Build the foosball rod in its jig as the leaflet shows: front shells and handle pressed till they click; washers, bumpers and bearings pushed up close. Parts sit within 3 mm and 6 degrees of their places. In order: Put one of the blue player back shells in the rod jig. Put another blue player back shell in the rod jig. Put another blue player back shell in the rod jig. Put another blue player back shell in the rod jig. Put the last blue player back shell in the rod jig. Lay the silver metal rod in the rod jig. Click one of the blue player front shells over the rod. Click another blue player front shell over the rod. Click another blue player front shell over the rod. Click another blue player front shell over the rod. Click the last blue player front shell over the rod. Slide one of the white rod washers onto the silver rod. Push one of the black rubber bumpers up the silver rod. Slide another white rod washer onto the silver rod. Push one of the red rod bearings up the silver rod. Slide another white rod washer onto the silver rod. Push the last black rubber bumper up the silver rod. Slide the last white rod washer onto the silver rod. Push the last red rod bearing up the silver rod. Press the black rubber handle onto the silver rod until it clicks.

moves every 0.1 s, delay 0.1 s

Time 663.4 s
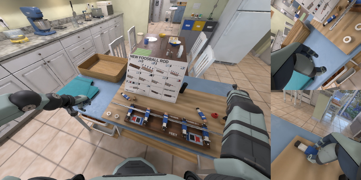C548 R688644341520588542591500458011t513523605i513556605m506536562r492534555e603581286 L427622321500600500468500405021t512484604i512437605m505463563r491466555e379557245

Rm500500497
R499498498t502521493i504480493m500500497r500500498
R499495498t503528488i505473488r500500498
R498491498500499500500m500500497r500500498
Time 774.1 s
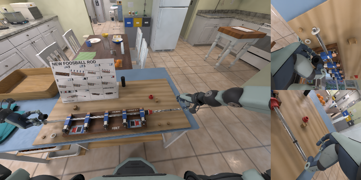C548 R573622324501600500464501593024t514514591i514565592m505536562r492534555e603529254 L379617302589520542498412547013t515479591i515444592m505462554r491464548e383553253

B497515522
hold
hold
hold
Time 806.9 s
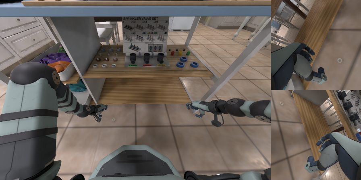C548 R585623311500600500449500586024t514514591i514565592m505536562r492534555e595520249 L442662332500600500463500407028t513489590i513433591m505463562r492466556e434547295

L510557517500498500500t500499500i500501500m500500501r501500500
L509555517i500502500m500500501r501500500
L508553515501499500500t500497499i500504499m500500499r500500499
L506547511501499500500t500501500i500501500m500500499r499500500
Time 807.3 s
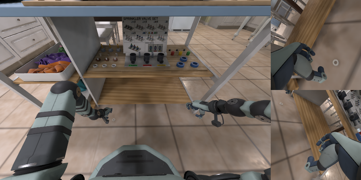C548 R585623311500600500449500586024t514514591i514565592m505536562r492534555e595520249 L446686339500600499466499406025t513486590i513435591m505463563r492466555e436571302

L504541507t500500501
L502532504t500501501m500500501r500500501
L501526501
L500518500
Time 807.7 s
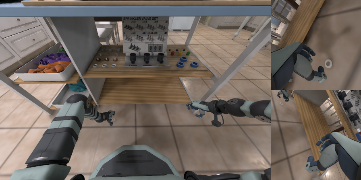C548 R585622311500600500449500586024t514514591i514565592m505536562r492534555e595520249 L448705343500600500467500406024t513486591i513436591m505463562r492466555e438592302

L500511500
L500505500
hold
hold
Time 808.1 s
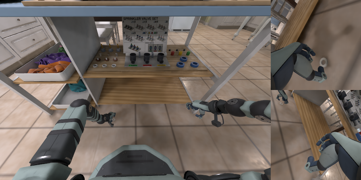C548 R585622311500600500449500586024t514514591i514565592m505536562r492534555e595520249 L448710343500600500467500406024t513486591i513436591m505463563r492466556e438595301

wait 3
L500499501
hold
L500499501
hold
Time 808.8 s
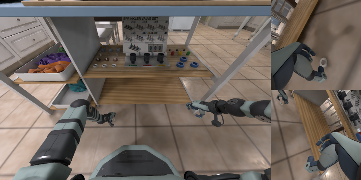C548 R585623311500600500449500586024t514514591i514565592m505536562r492534555e595520249 L448710343500600500467500406024t513486591i513436591m505463563r492466556e438595301

hold
L500504500
L500509500
L500512500
L500512500
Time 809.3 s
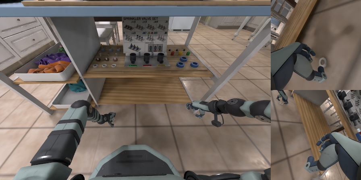C548 R585623311500600500449500586024t514514591i514565592m505536562r492534555e595520249 L448712343500600500467500406024t513486591i513436591m505463563r492466556e438599300

L500510500
L500507500
L500503500
hold
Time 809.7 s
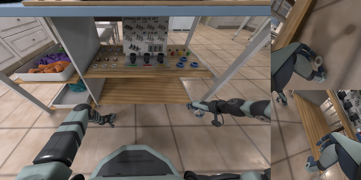C548 R585623311500600500449500586024t514514591i514565592m505536562r492534555e595520249 L448716343500600500467500406024t513486591i513436591m505463563r492466556e438603299

hold
L501501500
L501503500
hold
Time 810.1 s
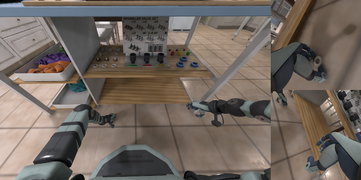C548 R585623311500600500449500586024t514514591i514565592m505536562r492534555e595520249 L448717343500600500467500406024t513486591i513436591m505463563r492466556e438603299

L500501499
Li500499501
hold
Lt500498500i500501501
Lt501495500i501505501
Lt501491500i501508501
Lt501489499i501511500
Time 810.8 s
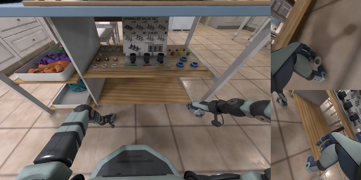C548 R585623311500600500449500586024t514514591i514565592m505536562r492534555e595520249 L448717344500600501467501406020t513484591i514438592m505463563r492466556e438603299

Lt501492500i501506500
Lt500496500i500501500
Lt500503499i501503499m500500499r500500499
Lt500502498i501505498m500500497r500500497
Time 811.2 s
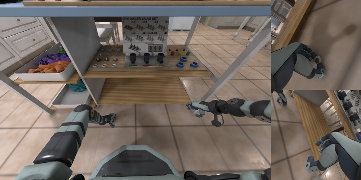C548 R585623311500600500449500586024t514514591i514565592m505536562r492534555e595520249 L448716344500600500467501406012t514478591i514442592m505463563r492466556e438603299

hold
Lt500498499i500505499m500500497
Lt500496499m500500497r500500498
L500500499r500500498
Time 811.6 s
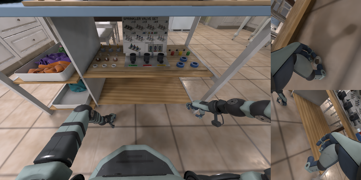C548 R585623311500600500449500586024t514514591i514565592m505536562r492534555e595520249 L448717343500600500467500406013t514480590i514444591m505463559r492466553e438603299

L500498500i501505498m500500497r500500498
L500496500t500497499r500500498
L500493500i501506498m500500497r500500498
L500490500
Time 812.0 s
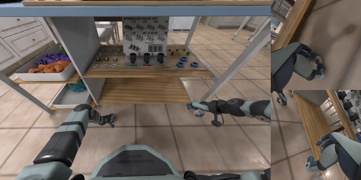C548 R585623311500600500449500586024t514514591i514565592m505536562r492534555e595520249 L448715343500600500467500406013t514479591i514444592m505463556r492466550e438602299

L500489500m500500498r500499498
L500490500
L500489500
L500487500m500499499r500499499
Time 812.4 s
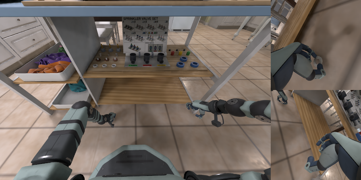C548 R585622311500600500449500586024t514514591i514565592m505536562r492534555e595520249 L448711343500600500467500406013t514479591i514444592m505463554r492465548e438597301

L500484500
L500483500
L500488500
hold
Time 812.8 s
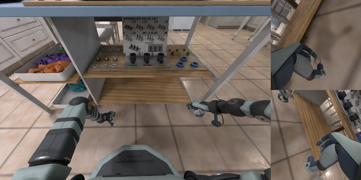C548 R585623311500600500449500586024t514514591i514565592m505536562r492534555e595520249 L448705343500600500467500406014t514479591i514444592m505462553r492464547e438591302

hold
hold
L499493498
L497484495
L495472492
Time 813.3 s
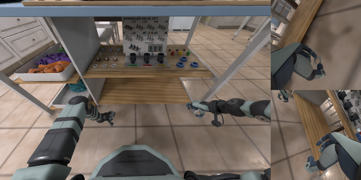C548 R585623311500600500449500586024t514514591i514565592m505536562r492534555e595520249 L448703343500600500467500406014t514479591i514444592m505462553r492464547e438587302

L494461489500501500500
L493452487
L491446484500501500500
L492443483500502500500
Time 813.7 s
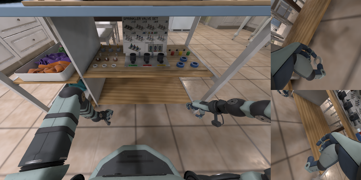C548 R585623311500600500449500586024t514514591i514565592m505536562r492534555e595520249 L445686338500600500466500406014t514479591i514444592m505462553r492464547e436568302

L492443483
L491443483499502500500
L491444483
L492444484500502500500
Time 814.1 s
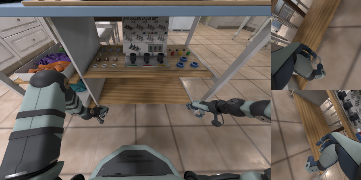C548 R585623311500600500449500586024t514514591i514565592m505536562r492534555e595520249 L442665331500600500464500407014t514479591i514444592m505462553r492464547e434550296

L492443484
L491444484499501500500
L491444483499502500500
L492449485
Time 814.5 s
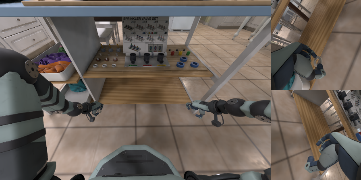C548 R585623311500600500449500586024t514514591i514565592m505536562r492534555e595520249 L439641324500600500462500408014t514479591i514444592m505462553r492464547e434529282

L494457487
L495468490500501500500
L497479494i501505498
L498490498t499499499i500503499m500500501e505495493
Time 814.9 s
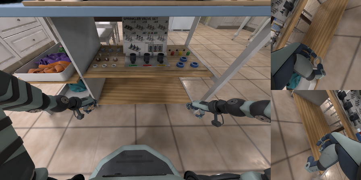C548 R585623311500600500449500586024t514514591i514565592m505536562r492534555e595520249 L436621319500600500460500408014t514479591i514444592m505462553r492464547e437514264

L499497499m500501502r500500502e503499500
Lm500501503e501501502
Lr500501502
L500499500
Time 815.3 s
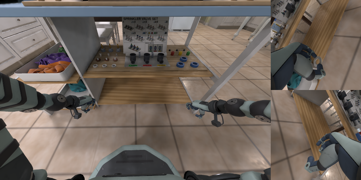C548 R585623311500600500449500586024t514514591i514565592m505536562r492534555e595520249 L436620318499600500460500409013t514480591i514444592m505463555r492464549e438514264

R500498499 L500497500
R500495499e500496500 L500495500e499496501
R500491500e500492501 L500492499e499492502
R500488500e501488502 L500489499e499489502
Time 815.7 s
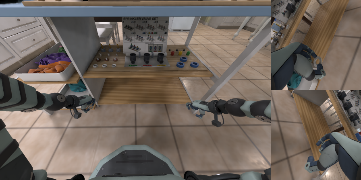C548 R585622311500600500449500586024t514514591i514565592m505536562r492534555e595519249 L436620318499600500460500409013t514480591i514444592m505463556r492465550e438513264

R500485500e501486501 L499486499e499486502
R499481499e500482501 L499482500e499483502
R499478499e500480501 L500479500e500480501
R500476499e499478500 L500476500e501478499
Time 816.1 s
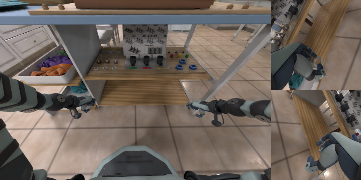C548 R585622311500600500449500586024t514514591i514565592m505536562r492534555e595520249 L435620318499600500460500409013t514480591i514444592m505463556r492465550e438514264

R500474500e498477498 L500473499e502477497
R500473500e498477498 L500473499e502477497
R500477500e500479500 L500477499e500479500
R500478500e500479501 L500478500e500479501
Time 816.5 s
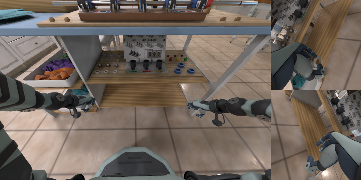C548 R585621311500600500449500586024t514514591i514565592m505536562r492534555e594518248 L436618318500600500460500409013t514480591i514444592m505463556r492465550e438512263

R500478499e500479501 L500479500e499479501
R500478499e500479501 L500478500e499479501
R499478499e500479501 L499478499e500479501
R499478500e500479501 L499477499e500479501
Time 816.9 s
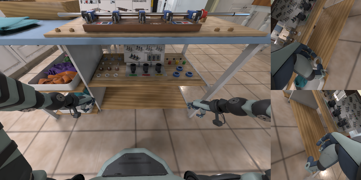C548 R585621311500600500449500586024t514514591i514565592m505536562r492534555e594518248 L436618318500600500460500409013t514480591i514444592m505463556r492465550e438512263

R500477500e500478500 L500477499e500479500
R500478500e500479501 L500478500e500479501
R500479499e500480501 L500480500e499480502
R500478499e500479500 L499479500e500480501
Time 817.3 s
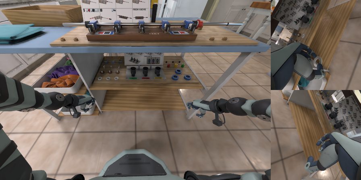C548 R585621311500600500449500586024t514514591i514565592m505536562r492534555e594518248 L436618318499600500460500409013t514480591i514444592m505463556r492465550e438512263

R500478499e500479500 L500478499e500480501
R500479499e500479501 L500479499e500480501
R499480500e501480502 L500480499e499480502
R499478500e500479500 L499478499e500479501
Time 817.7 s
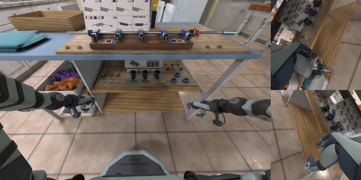C548 R585621311500600500449500586024t514514591i514565592m505536562r492534555e594519248 L436618318499600500460500409013t514480591i514444592m505463556r492465550e438513262

R500477499e500478500 L499477499e500479501
R500478499e500479501 L500478500e500479502
R500477499e500479501 L500478500e500479501
R500478500e500479501 L500478500e499479501
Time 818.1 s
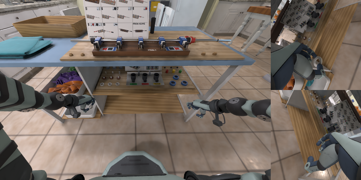C548 R585621311500600500449500586024t514514591i514565592m505536562r492534555e594517248 L436618318500600500460500409013t514480591i514444592m505463556r492465550e438512263

R500479499e500480501 L500479499e499480502
R499478499e500479501 L500479499e500480501
R499478499e500479501 L499479499e500480501
R499478500e500479501 L499478499e500480501
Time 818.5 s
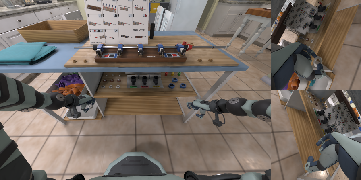C548 R585621311500600500449500586024t514514591i514565592m505536562r492534555e594519248 L436618318499600500460500409013t514480591i514444592m505463556r492465550e438513263

R500479500e501480502 L500479499e499480502
R500477499e500479501 L500477499e500479501
R500477499e500478500 L500477499e500478501
R500478499e500479501 L499478499e499479501
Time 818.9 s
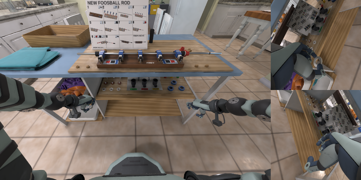C548 R585621311500600500449500586024t514514591i514565592m505536562r492534555e594518248 L436618318499600500460500409013t514480591i514444592m505463556r492465550e438512262

R500478499e500479501 L500478500e499479501
R500477499e500479500 L500478500e500479501
R499477499e500478501 L500478499e500479501
R499479499e501480502 L499479499e500480502
